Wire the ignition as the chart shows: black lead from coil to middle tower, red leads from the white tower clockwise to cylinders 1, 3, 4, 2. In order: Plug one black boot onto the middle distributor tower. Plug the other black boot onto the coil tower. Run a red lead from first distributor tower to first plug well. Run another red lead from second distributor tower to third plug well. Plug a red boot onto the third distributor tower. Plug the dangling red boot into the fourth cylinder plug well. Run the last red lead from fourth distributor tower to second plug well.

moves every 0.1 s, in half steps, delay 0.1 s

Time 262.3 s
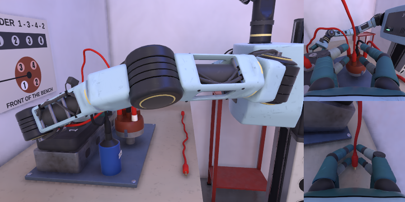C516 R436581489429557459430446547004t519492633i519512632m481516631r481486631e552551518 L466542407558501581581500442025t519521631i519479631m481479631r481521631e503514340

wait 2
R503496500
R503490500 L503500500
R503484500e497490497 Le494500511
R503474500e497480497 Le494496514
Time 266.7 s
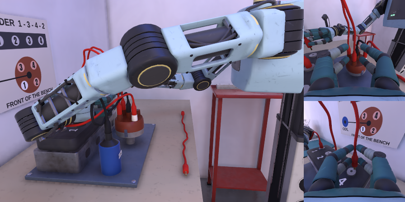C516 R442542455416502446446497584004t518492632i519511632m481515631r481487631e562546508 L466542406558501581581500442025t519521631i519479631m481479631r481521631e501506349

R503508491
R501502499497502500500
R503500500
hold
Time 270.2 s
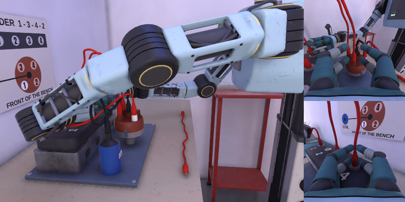C516 R443551454415498447447500585003t518492632i519511632m481515631r481488630e564552498 L466542406558501581581500442025t519521631i519479631m481479631r481521631e501506349

Rm500467480r500531480
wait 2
R503514503
R503508503
R503502503
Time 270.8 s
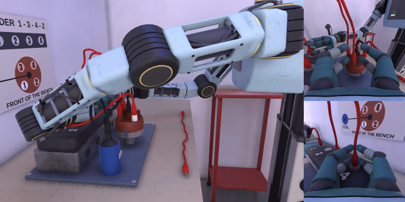C516 R443551454415498447447500585003t518492632i519511632m481515631r481488630e564553497 L466542406558501581581500442025t519521631i519479631m481479631r481521631e501506349

R503496503
R503492503
R503488503
hold
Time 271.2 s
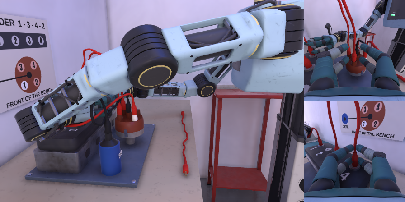C516 R443550454415499447447500585003t518492632i519511632m481515631r481488630e564552499 L466542406558501581581500442025t519521631i519479631m481479631r481521631e501506349

hold
hold
hold
Rm500467481r500531481 L507492501
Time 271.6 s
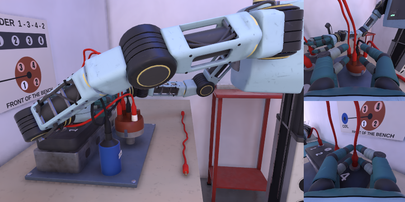C516 R442550454415500447447500585003t518492632i519511632m481515631r481488630e564551500 L466543406558501581581500442025t519521631i519479631m481479631r481521631e501505349

Rt500519489i500473484m500474487r500524487 L507486501
Rt500501496i500493495m500492496r500506496 L506474500
Rt500489498i500508499m500505500r500493500 L506464500
R507492504t500487500i500511500m500507501r500491501 L504452499
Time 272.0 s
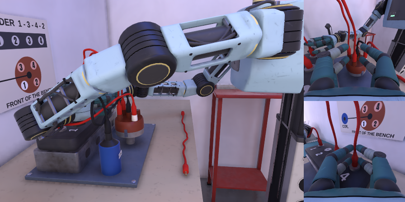C516 R442550454415500447447501585004t518490631i519511631m481515631r481486630e564551501 L466541406558501581581500442025t519521631i519479631m481479631r481521631e501503347

R513494507t500488501i500512501m500507501r500492501 L504444499
R520502511t500495500i500506500m500504500 L501440499
R527502518i500501500m500501500r500499500 L500438500
R540498525t500501500 L501436499
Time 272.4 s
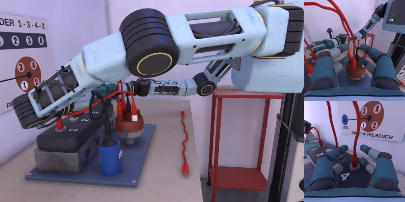C516 R444549455415499447447500585027t518478631i519521631m481521631r481479631e565551502 L466534406558501582582500442025t519521631i519479631m481479631r481521631e501499345

R551492531 L504434499
R565488539 L504434496500500500500
R575486546503498500500 L501434496500498500500
R583488553508494497500 L499436493500494500500
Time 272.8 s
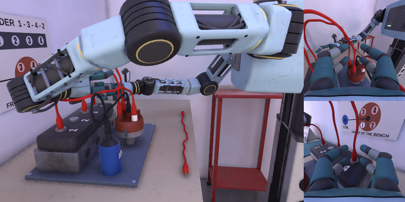C516 R450548459415500447447500585026t518479631i519521631m481521631r481479631e571552508 L466524406558501581581500442025t519521631i519479631m481479631r481521631e502493342

R585490556517490491500 L494436492500492500500
R581494554525484486500 L493436490501490501500
R576496551532482481500i500501500m500501500 L493436490501488501500
R567498546537478480500e532440570 L490436490503486500500
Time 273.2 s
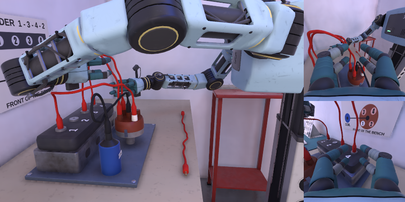C516 R464547468418509444443495582026t518479631i519521631m481521631r481479631e583545524 L464513404554501584584500446025t519521631i519479631m481479631r481521631e505487337

R561498543538478478500 L489438489503486500500
R557498539538478478500t500499500 L489444489501486499500
R553498538539478477500r500499500 L491452489500486500500
R553496538539478477500 L494462492500488500500
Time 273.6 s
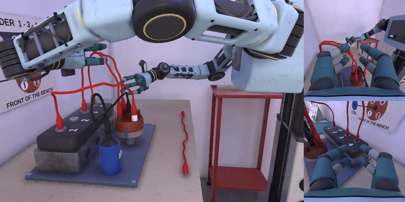C516 R473547474426529439434487574027t518479631i519522631m481522631r481479631e587535533 L462504403548500588588501452025t519521631i519479631m481479631r481521631e507484333

R554496536539478477500i500501500 L497472494
R560498536539478477500 L499484496
R563502536539478477500t500499500m500501500r500499500
R564506535539478477500
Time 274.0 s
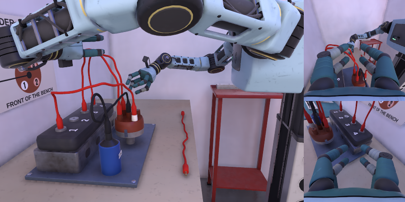C516 R481548479436547439425482564028t518478631i519522631m481522631r481478631e588529537 L461500402544500590590501456025t519521631i519479631m481479631r481521631e508482331

R565510533539478477500i500501500
R565512533539478477500
R565516533539478477500m500501500r500499500
R563520533539478477500
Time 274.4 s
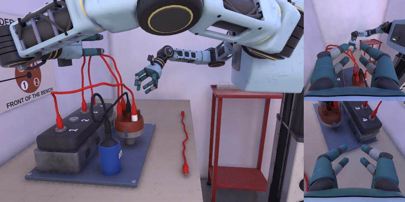C516 R492550485451568445416479549030t518477631i519523631m481523631r481477631e591521542 L461500402544500590590501456025t519521631i519479631m481479631r481521631e508482331

R561526532539478477500t500499500i500501500
R561530532539478477500
R561532532539478477500m500501500r500499500
R561532529539478477500
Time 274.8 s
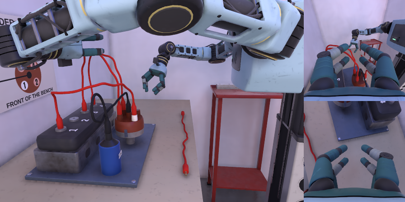C516 R501554490466583456408481535032t518476631i519524631m481524631r481476631e591517543 L461500402544500590590501456025t519521631i519479631m481479631r481521631e508482331

R561534526541478476500
R562536522541478476500
R564538521539478477500
R562538519538480478500
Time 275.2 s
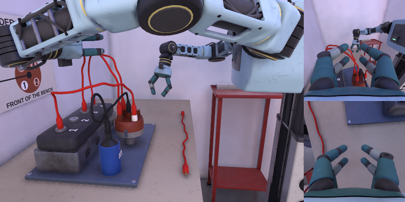C516 R510559494479593469404485523032t518476631i519524631m481524631r481476631e591516543 L461500402544500590590501456025t519521631i519479631m481479631r481521631e508482331

R561542518537480480500
R557542516534482480500
R550538515531484483500
R540532511525488486500
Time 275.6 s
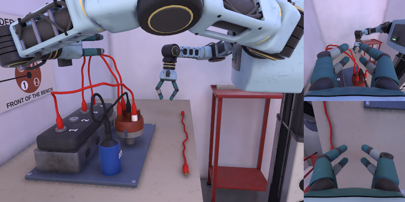C516 R519566497491599486401493510032t518476631i519524631m481524631r481476631e590516543 L461500402544500590590501456025t519521631i519479631m481479631r481521631e508482331

R533526507520490488500
R524520504514492491500
R517514503
R510508501
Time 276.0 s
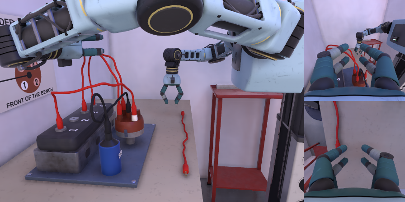C516 R525571499499600499400499503032t518476631i519524631m481524631r481476631e589518543 L461500402544500590590501456025t519521631i519479631m481479631r481521631e508482331

hold
R503502500501500499500
R503500500
hold
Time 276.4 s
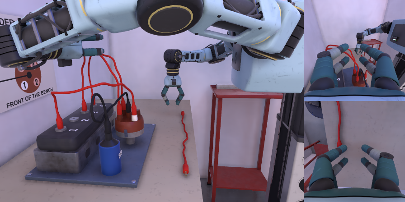C516 R526571499500600500400500502032t518476631i519524631m481524631r481476631e589518542 L461500402544500590590501456025t519521631i519479631m481479631r481521631e508482331

hold
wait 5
B496498500
B485493500
L506498500 B470486500
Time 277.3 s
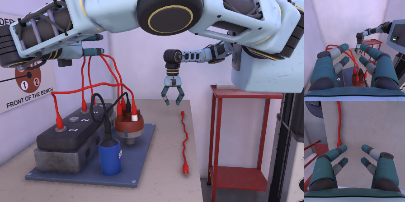C516 R526572499500600500400500503032t518476631i519524631m481524631r481476631e590518542 L461500402544500590590500456025t519521631i519479631m481479631r481521631e509482331

B458481500
B454480500
B458482499
B471487499
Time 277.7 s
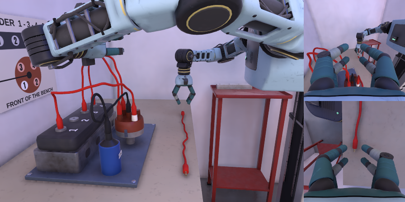C516 R543571501500600500400500503032t518476631i519524631m481524631r481476631e606518545 L478499404544500590590501456026t519521631i519479631m481479631r481521631e525482333

B487494500
hold
hold
hold
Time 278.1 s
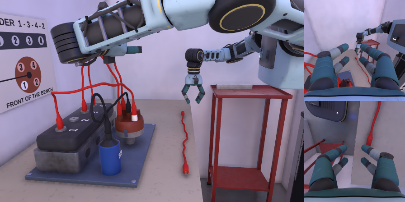C516 R551571503500600500400500503032t518476631i519524631m481524631r481476631e614518546 L486500406544500590590501456026t519521631i519479631m481479631r481521631e533483336

hold
hold
hold
hold
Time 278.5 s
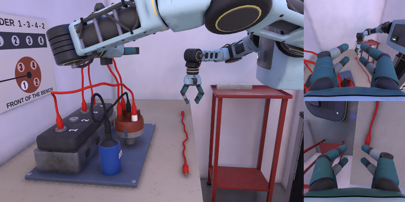C516 R551571503500600500400500503032t518476631i519524631m481524631r481476631e614518546 L486499406544500590590501456026t519521631i519479631m481479631r481521631e533482335

hold
hold
hold
L506498500
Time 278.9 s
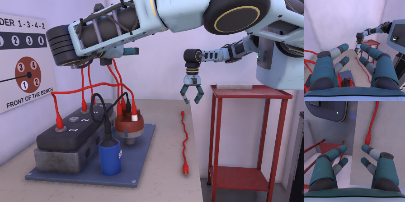C516 R550571503500600500400500503032t518476631i519524631m481524631r481476631e614518546 L485500406544500590590501456026t519521631i519479631m481479631r481521631e533482335

R500500500 L506502503
R497500497 L506506506501498501500
R496500496500502500500 L510514510501494501500
R494500494 L516520515503492503500
